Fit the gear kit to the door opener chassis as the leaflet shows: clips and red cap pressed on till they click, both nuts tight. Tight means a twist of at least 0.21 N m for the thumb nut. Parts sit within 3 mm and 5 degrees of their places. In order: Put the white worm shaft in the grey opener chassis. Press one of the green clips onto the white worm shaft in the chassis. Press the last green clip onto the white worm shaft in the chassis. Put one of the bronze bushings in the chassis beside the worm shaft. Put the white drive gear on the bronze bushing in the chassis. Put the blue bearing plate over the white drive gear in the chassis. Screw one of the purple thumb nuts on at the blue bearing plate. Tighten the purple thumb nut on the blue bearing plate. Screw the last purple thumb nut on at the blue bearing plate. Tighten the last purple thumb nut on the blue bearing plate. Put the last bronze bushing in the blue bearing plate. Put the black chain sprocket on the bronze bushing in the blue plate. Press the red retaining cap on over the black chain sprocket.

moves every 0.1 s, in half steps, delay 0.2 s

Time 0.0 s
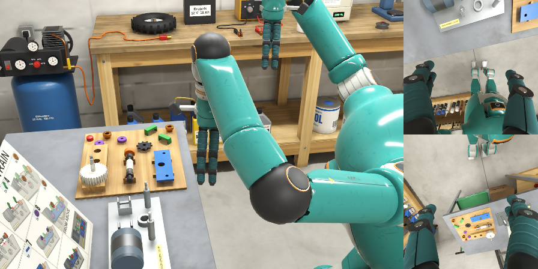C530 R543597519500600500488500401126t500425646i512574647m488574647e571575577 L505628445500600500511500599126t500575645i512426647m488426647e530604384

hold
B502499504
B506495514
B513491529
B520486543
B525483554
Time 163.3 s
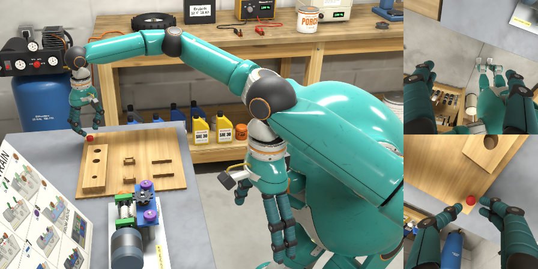C530 R409671553500600500429500429030t500476646i512523646m488523647e478611581 L526628393500600500458500591126t500575645i512426647m488426647e585600359

R504530505
R503532503e503502503
R500526500
R500514500
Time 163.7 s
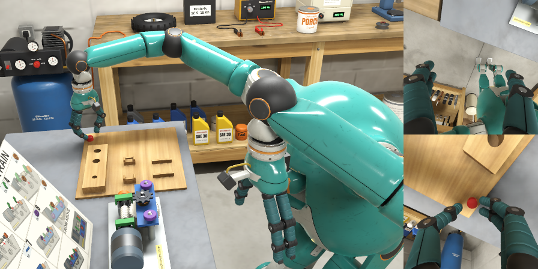C530 R409675553500600500429500429030t500476646i512523646m488523647e478612582 L526628393500600500458500591126t500575645i512426647m488426647e585600359

hold
R500500500
Rt500505500i500496500m500495500
Ri500495500
Rt500505500i500495500m500494500
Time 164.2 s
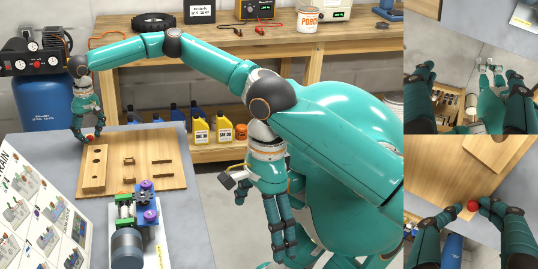C530 R409678553500600500429500429030t500476646i512523646m488523647e478612582 L526628393500600500458500591126t500575645i512426647m488426647e584600359

Rt500505500i500495500m500494500
Rt500505500i500495500m500494500
Rt500505500i500495500m500494500
Rt500500499i500495500m500499500
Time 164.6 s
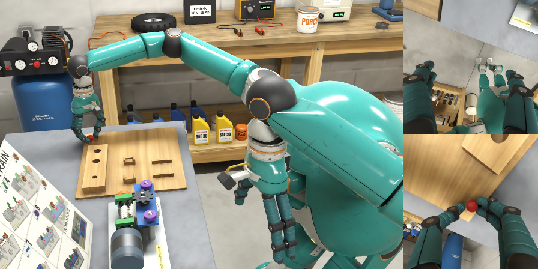C530 R409678553500600500429500429017t500483646i512517647m488516647e478612582 L526628393500600500458500591126t500575645i512426647m488426647e584600359

Rt500505498i500498499m500496498
Rt500509496i500495498m500493497
Ri500496498
hold
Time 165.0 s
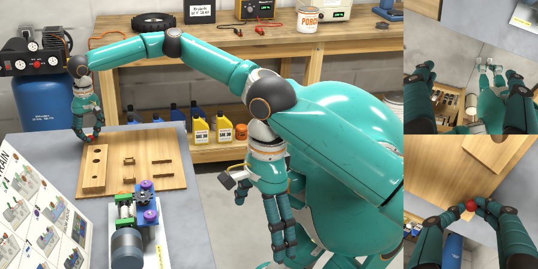C530 R409678553500600500429500429015t500483646i512515647m488514647e478612582 L526628393500600500458500591126t500575645i512426647m488426647e584600359

R500496500i500495498
R503480495
R508460485
R526450459
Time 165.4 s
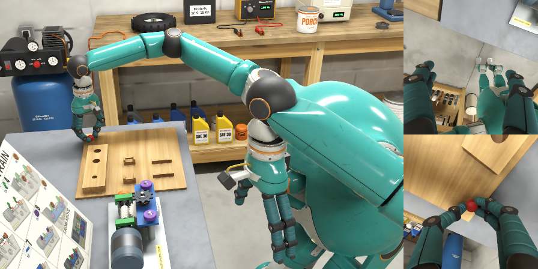C530 R409678553500600500429500429013t500484645i512515647m488514647e478612582 L526628393500600500458500591126t500575645i512426647m488426647e584600359

R543448434
R554452412
R558454398e499476483
R561462393e495470473
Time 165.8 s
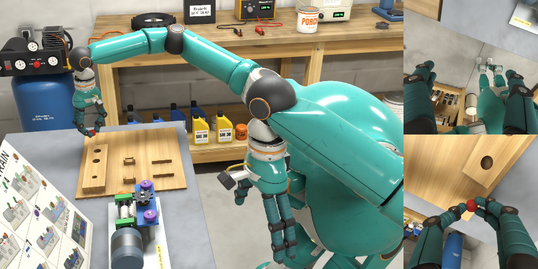C530 R414668545500600500429500429013t500484645i512515646m488514647e479609582 L526628394500600500458500591126t500575645i512426647m488426647e584600359

R561470396
R561474396499500498500
R559476397
R561474396e486474446
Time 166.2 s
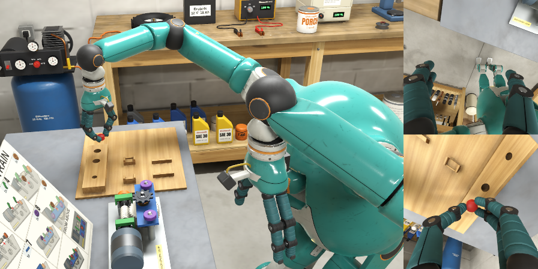C530 R427660523499600501429500429013t500484645i512515646m488514647e478603577 L526628393500600500458500591126t500575645i512426647m488426647e584600359

R562474394
R564472393
R563474396
R561474396e495472423
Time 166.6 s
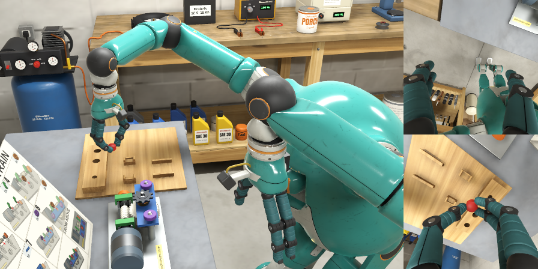C530 R442654497500600500429500429013t500484645i512515646m488514647e474597562 L526628393500600500458500591126t500575645i512426647m488426647e584600359

R559476394e499470416
R559482394e501476412
R559490397e504484412
R550502410e505492422
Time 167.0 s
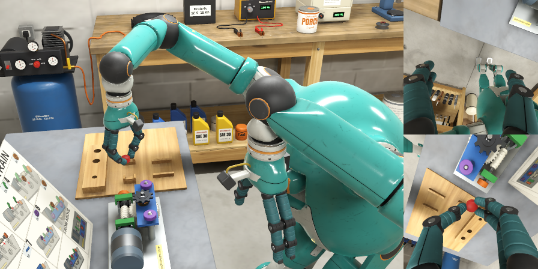C530 R455648474500600500429500429013t500484645i512515646m488514647e473591544 L526628393500600500458500591126t500575645i512426647m488426647e584600359

R540512429
R525520455
R510526478
R502516493
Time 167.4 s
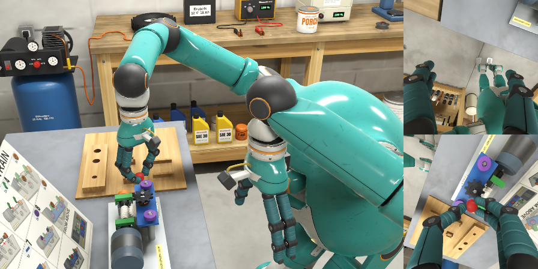C530 R464649458500600500429500429013t500484645i512515646m488514647e474590532 L526628393500600500458500591126t500575645i512426647m488426647e585599359

R500506497498500501500
hold
hold
R498500501
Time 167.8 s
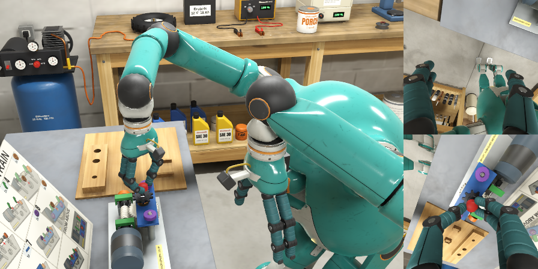C530 R466652455500600500429500430013t500484645i512515646m488514647e474592529 L525628393500600500458500591126t500575645i512426647m488426647e585600359

R497504503
R495506504
R497508503
R498508501
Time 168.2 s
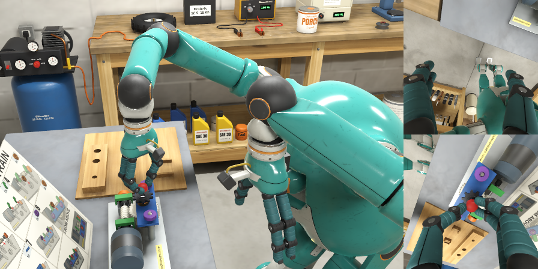C530 R465653455499600500429499430013t500484645i512515646m488514647e473592529 L526628393500600500458500591126t500575645i512426647m488426647e585600359

R500508500
R500508500
R500508500
R500508500
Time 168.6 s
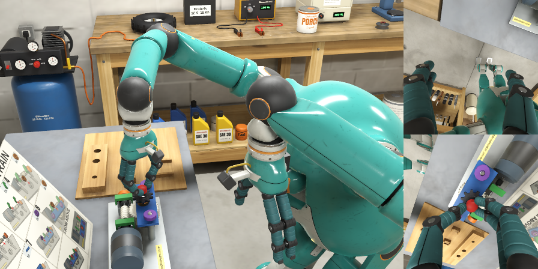C530 R465654455499600500429499430013t500484645i512515646m488514647e473593530 L526628393500600500458500591126t500575645i512426647m488426647e585600359

R500510500
R500508500
R500504500
hold
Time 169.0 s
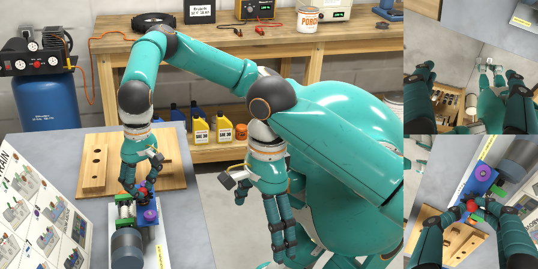C530 R465656455500600500429499430013t500485645i512515646m488514647e473594530 L526628393500600500458500591126t500575645i512426647m488426647e585600359

hold
Rt500506498i500497499m500495498
Rt500502500i500499500m500498500
Rt500499500i500501500m500501500
Rt500498500i500502500m500502500
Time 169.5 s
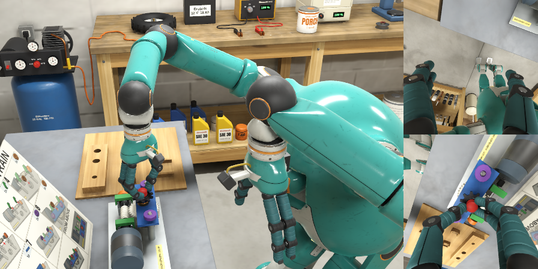C530 R465656455499600500429499429014t500484645i512515646m488514647e472594530 L526628393500600500458500591126t500575645i512426647m488426647e585600359

Rt500497500i500503500m500503500
Rt500497500i500503500m500504500
Ri500503500m500503500
Ri500501500m500503500
R500498500t500499500i500501500
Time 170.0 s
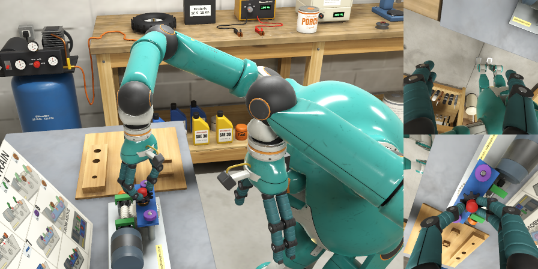C530 R465656455499600500429499430021t500481646i512518647m488518647e472594530 L525628393500600500458500591126t500575645i512426647m488426647e585600359

R499490498
R499482498t500499500
R500478500m500500499
R500478500
R500486500
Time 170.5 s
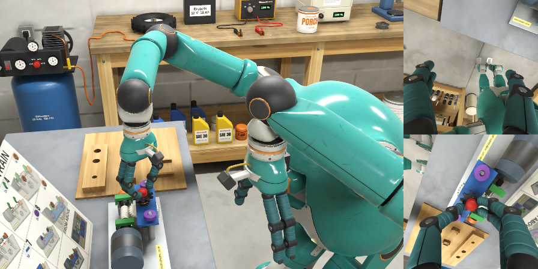C530 R465655455499600500429499430024t500479646i512520647m488520647e473593529 L525628393500600500458500591126t500575645i512426647m488426647e585600359

hold
R502500499
hold
Rt500504500i500496500m500497500
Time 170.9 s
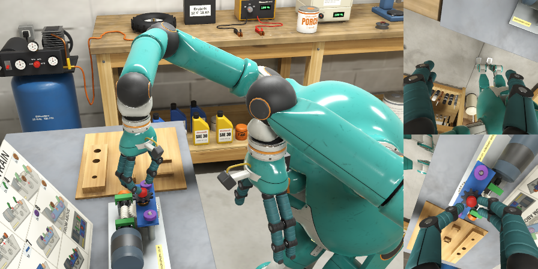C530 R465652455499600500429499430024t500479646i512520647m488520646e473592530 L526628393500600500458500591126t500575645i512426647m488426647e585600359

Rt500505500i500495500m500496500
Rt500505500i500495500m500496500
Rt500505500i500495500m500496500
Rt500505500i500495500m500496500
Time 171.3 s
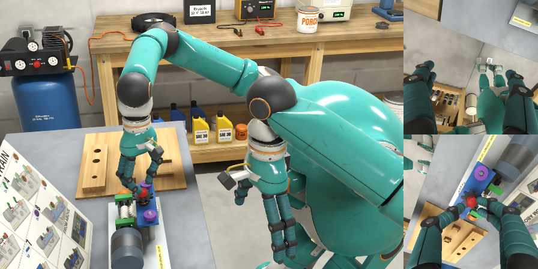C530 R465651455499600500429499430017t500483646i512516647m488518646e473592529 L526628393500600500458500591126t500575645i512426647m488426647e585600359

Rt500505500i500495500m500496500
Rt500505500i500495500m500496500
Rt500505500i500495500m500496500
Rt500505500i500495500m500496500
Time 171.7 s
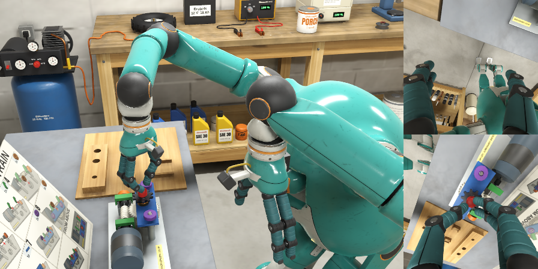C530 R465652455499600500429499430008t500488646i512511647m488514646e473592529 L526628393500600500458500591126t500575645i512426647m488426647e585600359

Rt500504500i500495500m500496500
Rm500496500
R499502498m500496500
R500506497t500503499i500497499m500499500
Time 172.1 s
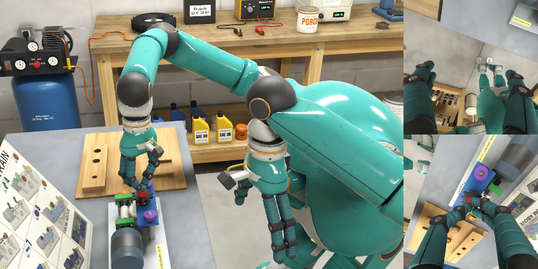C530 R465652455499600500429499430000t500494646i512506647m488509646e473592529 L526628393500600500458500591126t500575645i512426647m488426647e585600359

R502510499t500510495i500492496m500494497
R500512500t500516491i500487493m500489494
R500512500t500522487i500482490m500484492
R499516498t500516491i500486493m500489495
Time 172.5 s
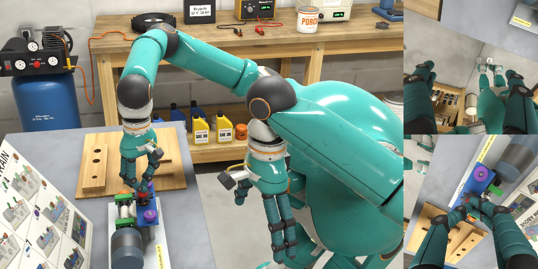C530 R465653454499600500429499429000t500496645i512504647m488506646e473593529 L526628393500600500458500591126t500575645i512426647m488426647e585600359

R497520500t500511495i500490496m500493497
R496522498t500507497i500493497m500497498
R496524498t500503499i500496498m500499500
R496502498t500502500i500496499m500500501
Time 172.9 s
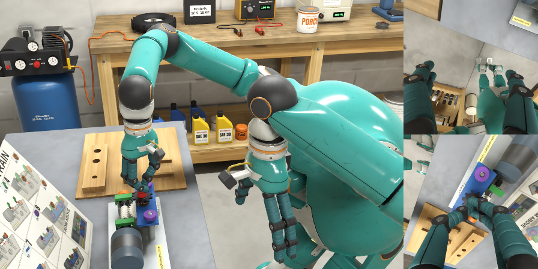C530 R466653455499600499429499430000t500499643i512503646m488503644e473593529 L526628394500600500458500591126t500575645i512426647m488426647e585599359

hold
Ri500497499
Ri500496498
hold
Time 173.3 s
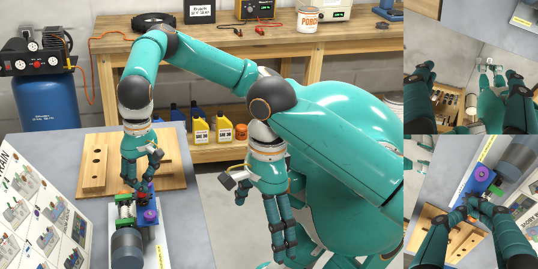C530 R465653454500600500429500429000t500497645i512503646m488504645e473593529 L525628393500600500458500591126t500575645i512426647m488426647e585600359

hold
R499484498
R499462498
R505430503t500502499i500498499m500500499
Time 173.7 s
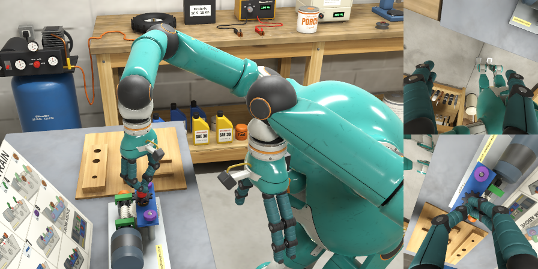C530 R465653455500600500429500429000t500497645i512503646m488504646e473593529 L526628393500600500458500591126t500575645i512426647m488426647e585600359

R516412515t500501499e520462512
R534414537t500492501i500507501m500508501e522458531
R548428556t500478502i500522501m500521502e521462553
R552448561502500499500t500467501i500528500m500530501
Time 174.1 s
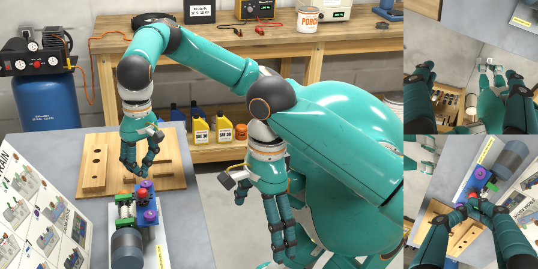C530 R467640456499600500429499430000t500497645i512504647m488506646e476588530 L525628393500600500458500591126t500575645i512426647m488426647e585599359

R550462552t500472500i500525500m500525500
R538476538i500518499
R525486526
R512492514
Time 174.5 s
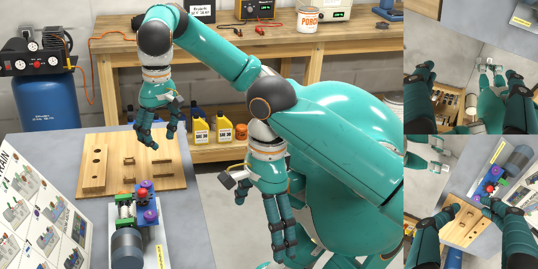C530 R477627467499600499429499429045t500468646i512528647m488531647e479582541 L526628394500600500458500591126t500575645i512426647m488426647e585600359

hold
hold
hold
hold
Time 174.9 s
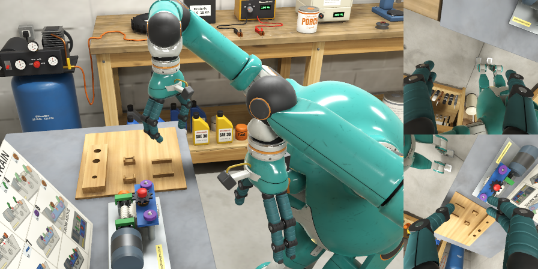C530 R481625471500600500429500430060t500461646i512538647m488538647e480581545 L526628393500600500458500591126t500575645i512426647m488426647e585600359

hold
hold
hold
hold
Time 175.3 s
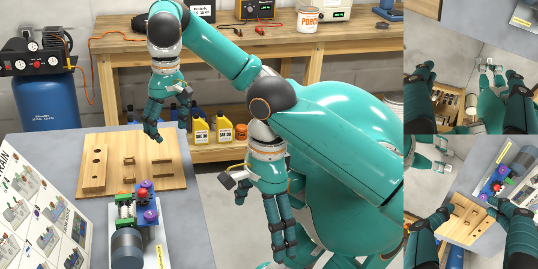C530 R481625471500600500429500430060t500461646i512538647m488538647e480581544 L526628393500600500458500591126t500575645i512426647m488426647e585600359

hold
hold
hold
hold
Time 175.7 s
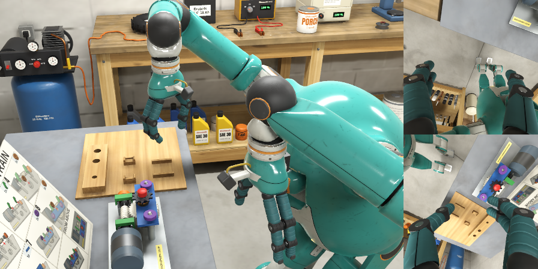C530 R481625471500600500429500430060t500461646i512538647m488538647e480581544 L526628393500600500458500591126t500575645i512426647m488426647e585600359

done
